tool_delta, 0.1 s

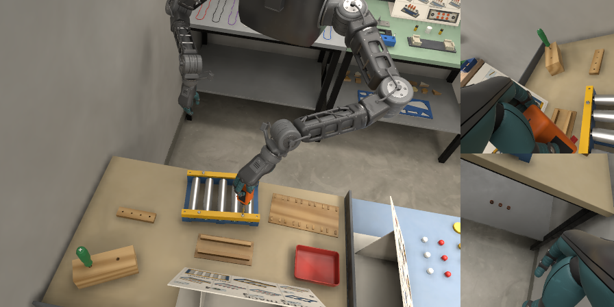R -92 1127 1166, 21 90 37, -45 43 -78, 23, tips 15 20 124, 15 73 126, 6 43 74, -10 40 66. L 109 961 644, -1 100 0, 79 1 61, 35, tips 25 -20 124, 23 -73 125, 6 -68 125, -10 -44 56. Base. Camera 1211, 5 78 63, 100 -6 0

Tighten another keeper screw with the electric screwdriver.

R500500500500500500501t500500500i500500500m500500500r500500500 L498503503499499477486t484483496i501511498m501504499r500500500 B500500500
